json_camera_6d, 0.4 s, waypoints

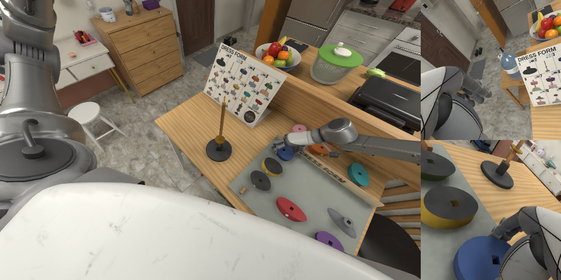R 376 57 707, 0 52 86, -96 -23 14, 78, tips 12 9 134, 26 100 136, 7 105 135, -10 43 72. L -185 -385 392, 0 52 86, -31 81 -49, 104, tips 9 10 133, 25 -112 135, 7 -113 135, -11 -113 131. Base. Camera 662, 0 -52 -86
{"right": {"position": [0.376, 0.057, 0.707], "rotation": [-0.269, 0.825, -0.497, -0.963, -0.231, 0.138], "gripper": 0.078, "thumb": [0.012, 0.009, 0.134], "index": [0.026, 0.100, 0.136], "middle": [0.007, 0.105, 0.135], "ring": [-0.010, 0.043, 0.072]}, "left": {"position": [-0.185, -0.385, 0.392], "rotation": [0.951, 0.264, -0.160, -0.309, 0.814, -0.492], "gripper": 0.104, "thumb": [0.009, 0.010, 0.133], "index": [0.025, -0.112, 0.135], "middle": [0.007, -0.113, 0.135], "ring": [-0.011, -0.113, 0.131]}, "base": [0.000, 0.000, 0.000]}

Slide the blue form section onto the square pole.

{"right": {"position": [0.378, 0.040, 0.668], "rotation": [-0.181, 0.843, -0.507, -0.984, -0.155, 0.093], "gripper": 0.066, "thumb": [0.012, 0.008, 0.134], "index": [0.025, 0.098, 0.136], "middle": [0.006, 0.087, 0.135], "ring": [-0.010, 0.043, 0.072]}, "left": {"position": [-0.185, -0.385, 0.392], "rotation": [0.951, 0.264, -0.160, -0.309, 0.815, -0.491], "gripper": 0.104, "thumb": [0.009, 0.010, 0.133], "index": [0.025, -0.112, 0.135], "middle": [0.007, -0.113, 0.135], "ring": [-0.011, -0.113, 0.131]}, "base": [0.000, 0.000, 0.000]}
